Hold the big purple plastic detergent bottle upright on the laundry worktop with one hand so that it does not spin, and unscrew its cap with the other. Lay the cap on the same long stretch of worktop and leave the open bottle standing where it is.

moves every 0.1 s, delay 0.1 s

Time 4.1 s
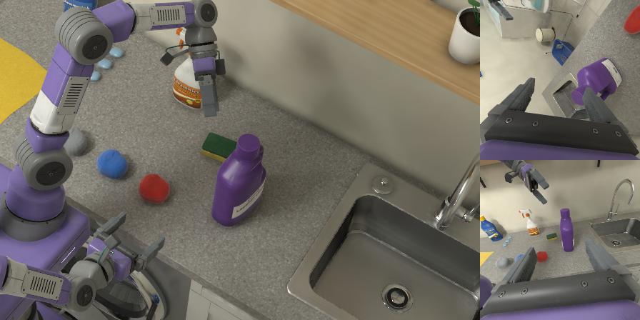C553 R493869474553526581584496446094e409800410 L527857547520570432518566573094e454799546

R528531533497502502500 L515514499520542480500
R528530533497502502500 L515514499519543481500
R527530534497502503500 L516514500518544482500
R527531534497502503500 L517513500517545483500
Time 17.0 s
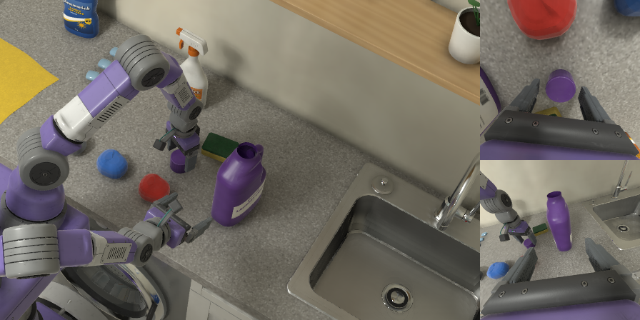C553 R518893503554544572580500440094e444816426 L511941576501600501440500580080e484820549

L500456500
L500458500
L499463500
L500472500
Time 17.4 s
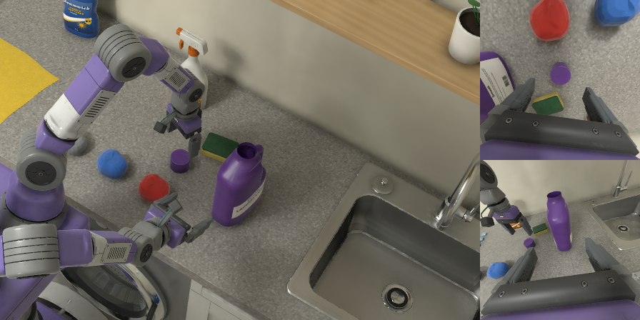C553 R518893503554544572580500440094e444816426 L511923576501600501440500580094e474808545

L501481500
R500500500 L500490500
L500497500
hold
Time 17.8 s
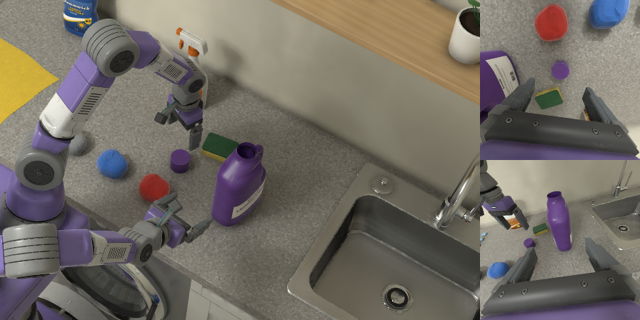C553 R518893503554544572580501440094e444816426 L511916576501600501440500580094e468804544

hold
hold
hold
hold
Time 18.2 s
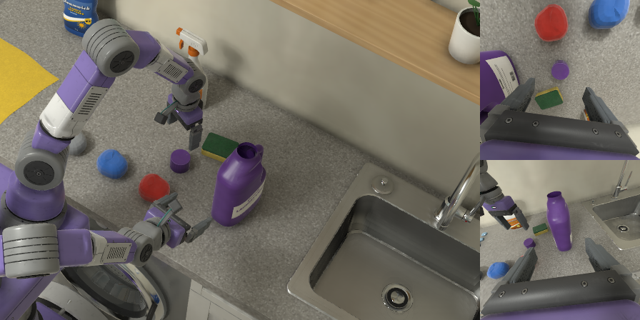C553 R518893503554544572580500440094e444816426 L511916576501600501440500580094e468804544

hold
hold
hold
hold
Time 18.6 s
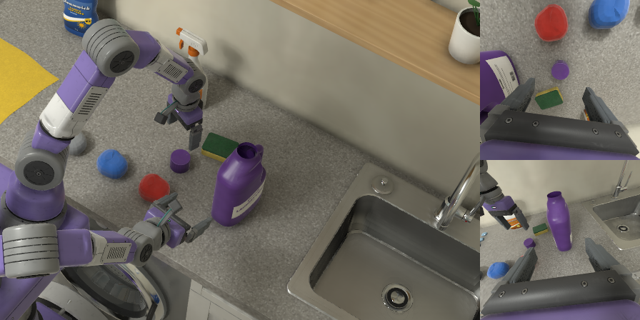C553 R518893503554544572580500440094e444816426 L511916576501600501440500580094e468804544

done
